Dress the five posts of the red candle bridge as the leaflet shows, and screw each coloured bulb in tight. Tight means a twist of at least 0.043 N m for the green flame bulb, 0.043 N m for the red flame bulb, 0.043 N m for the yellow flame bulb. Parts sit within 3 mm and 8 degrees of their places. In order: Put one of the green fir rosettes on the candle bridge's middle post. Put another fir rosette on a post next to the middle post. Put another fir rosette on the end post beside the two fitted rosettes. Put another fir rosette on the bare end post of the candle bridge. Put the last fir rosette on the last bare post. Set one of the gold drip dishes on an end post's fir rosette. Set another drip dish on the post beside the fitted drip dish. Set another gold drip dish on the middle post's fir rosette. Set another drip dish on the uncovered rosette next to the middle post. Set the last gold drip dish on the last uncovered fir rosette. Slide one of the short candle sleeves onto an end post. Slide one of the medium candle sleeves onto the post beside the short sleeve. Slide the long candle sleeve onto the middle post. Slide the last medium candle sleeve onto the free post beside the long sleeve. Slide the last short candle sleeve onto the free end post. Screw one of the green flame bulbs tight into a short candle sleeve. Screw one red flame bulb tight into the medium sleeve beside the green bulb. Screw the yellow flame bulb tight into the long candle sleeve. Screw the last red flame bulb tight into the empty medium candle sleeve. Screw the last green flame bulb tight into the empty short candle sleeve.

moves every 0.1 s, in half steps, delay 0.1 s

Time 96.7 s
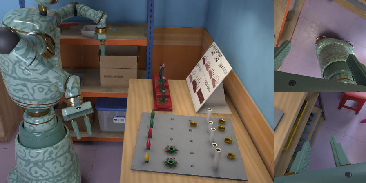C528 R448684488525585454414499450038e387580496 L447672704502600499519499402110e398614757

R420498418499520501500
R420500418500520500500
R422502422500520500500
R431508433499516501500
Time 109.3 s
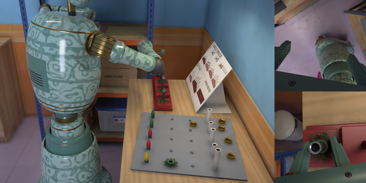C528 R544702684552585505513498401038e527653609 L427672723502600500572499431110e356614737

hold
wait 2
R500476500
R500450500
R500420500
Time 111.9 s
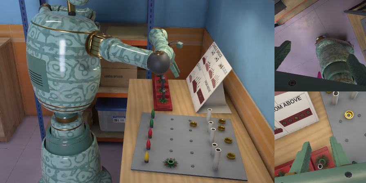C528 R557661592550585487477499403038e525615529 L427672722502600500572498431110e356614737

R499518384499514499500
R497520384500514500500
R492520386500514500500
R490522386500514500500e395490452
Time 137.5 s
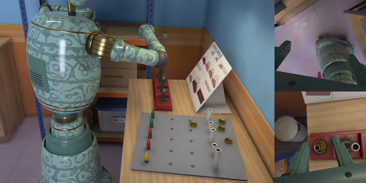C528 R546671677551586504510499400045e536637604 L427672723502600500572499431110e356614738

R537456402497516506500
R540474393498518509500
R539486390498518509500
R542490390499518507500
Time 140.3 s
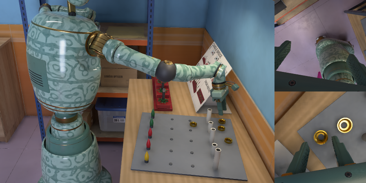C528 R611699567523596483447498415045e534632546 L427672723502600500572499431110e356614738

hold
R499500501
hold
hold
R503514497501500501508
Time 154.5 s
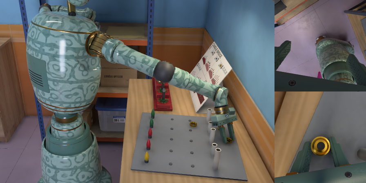C528 R610711526523585453411498454035e532631541 L427672723502600500572499431110e356614738

R499454501500498500500
R488434516500494500500
R478426537500490500500
R465432557500484500500
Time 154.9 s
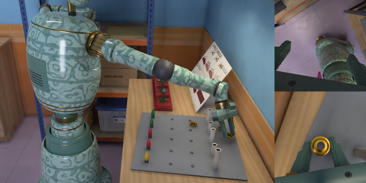C528 R609701528525585454413499451035e529623534 L427672722502600500572499431110e356614738

R454446572501478501500
R451458582501474501500
R448464588500474503500
R445468591499474501500
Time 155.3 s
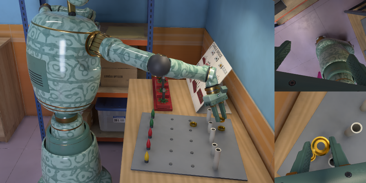C528 R600690544532585459422499437035e524617528 L427672723502600500572499431110e356614738

R444470592499472501500
R447472592501472501500
R447472592501474501500
R447470592501474501500
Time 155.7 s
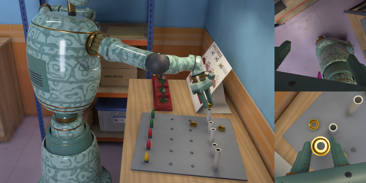C528 R589683563540585466436499423035e523615527 L427672723502600500572499431110e356614738

R446470594500472503500
R446470594499472501500
R445468591500474500500
R444468592501472501500
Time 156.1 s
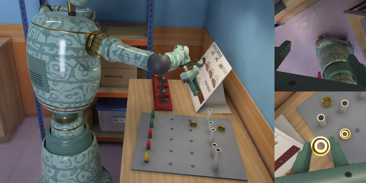C528 R578677583545585474452498412035e527618531 L427672723502600500572499431110e356614738

R444470592501472501500
R444470592500472500500e531520549
R444468592500472500500
R446466594499472501500
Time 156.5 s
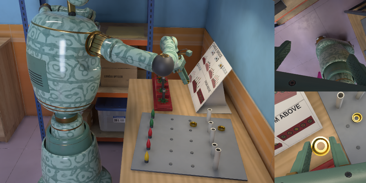C528 R568671600549585483469499405035e531621537 L427672723502600500572499431110e356614738

R446468594499474501500
R446468594500474500500
R447470592500472500500
R447472589501472501500
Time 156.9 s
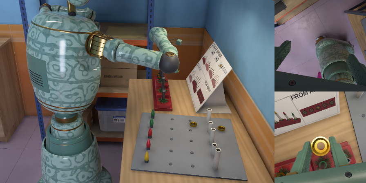C528 R556663623552585493491498400035e540625558 L427672723502600500572499431110e356614738

R447476586501474501500
R453488576500478500500
R462502563500482500500
R475514540501486501500
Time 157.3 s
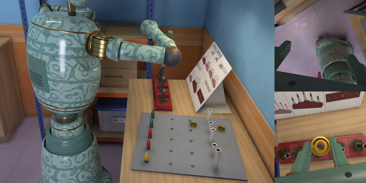C528 R546660641552585502508498400035e542624574 L427672723502600500572499431110e356614738

R487518518
R495512506
R499504501
hold
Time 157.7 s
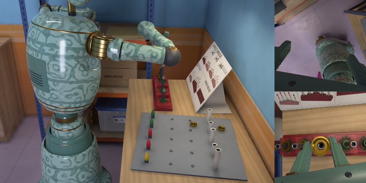C528 R543662645551586505513499401035e542627576 L427672722502600500572499431110e356614738

hold
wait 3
R500500497
hold
hold
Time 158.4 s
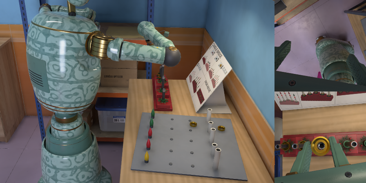C528 R543663645551586505513498401035e542627575 L427672723502600500572499431110e356614738

hold
R500510500
R499524501
R499540501
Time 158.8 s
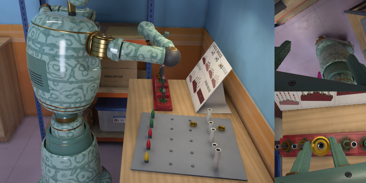C528 R543664645551586505513498401035e542629575 L427672723502600500572499431110e356614738

R500552500
R501566499
R500574497501498499500
R501570499
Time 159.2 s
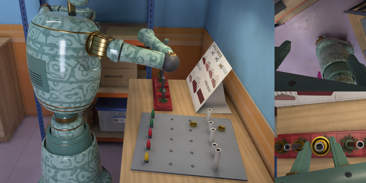C528 R543677645551586505513498401035e540638574 L427672723502600500572499431110e356614738

R500562500
R500546500
R499530499
R499514499
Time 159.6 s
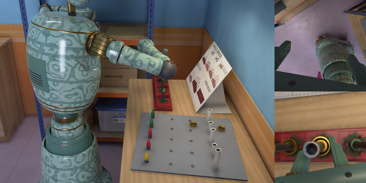C528 R544688645552585506514499401035e538644572 L427672723502600500572499431110e356614738

hold
hold
hold
R500500500500500500514
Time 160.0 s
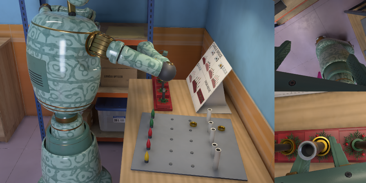C528 R543690645552585506514499401035e538644572 L427672723502600500572499431110e356614738

R500500500500500500510
hold
hold
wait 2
R487482496
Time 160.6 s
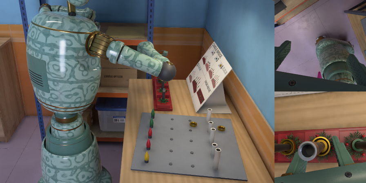C528 R544690645552585506514499401045e538644572 L427672723502600500572499431110e356614738

R471464493
R454442491
R447430487
R462428471499504501500
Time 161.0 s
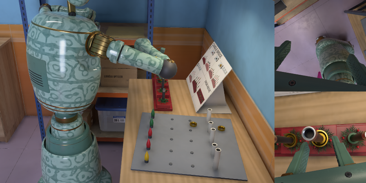C528 R538683644552585506514499401045e539640574 L427672723502600500572499431110e356614738

R489438450499506504500
R523456429497508506500
R549474415499510507500
R563486412498510509500
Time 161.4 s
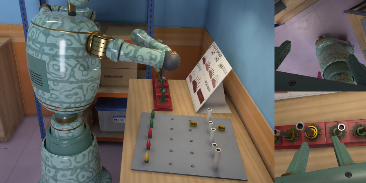C528 R536670632550587504510499400045e540628562 L427672723502600500572499431110e356614738

R568492413499510507508
R569496417497510506500
R570498415497510506500
R570502415500508506500
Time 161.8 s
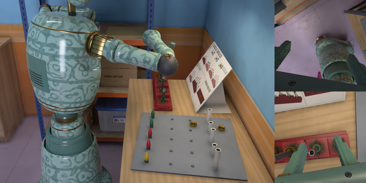C528 R550669614545589499503498400053e532622539 L427672723502600500572498431110e356614738

R570506415500508506500
R569508417500508506500
R569512420500508506500
R571516421500508506500
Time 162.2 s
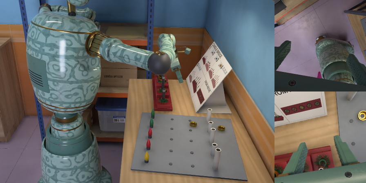C528 R565670596541591497497498400053e523614526 L427672723502600500572499431110e356614738

R571520421500510506500
R571524424500510506500
R571528427500508506500
R573532428500508506500
